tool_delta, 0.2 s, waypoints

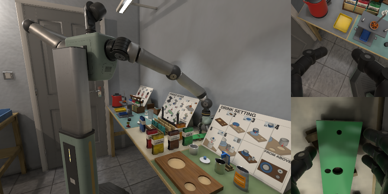R 438 469 964, 0 100 -3, 36 -3 -93, 70, tips 0 -45 145, 23 43 147, 0 43 147, -23 43 147. L -548 -26 1485, 44 77 46, 73 0 -69, 36, tips 0 28 145, 23 -102 129, 0 -26 147, -23 -100 132. Base. Camera 1296, 0 19 98, 100 1 0

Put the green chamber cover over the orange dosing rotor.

R501500501500500504499t500501500i500499500m500499500r500499500 L500500500500501500500t500500500i500499500m500500500r500497497 B500501501
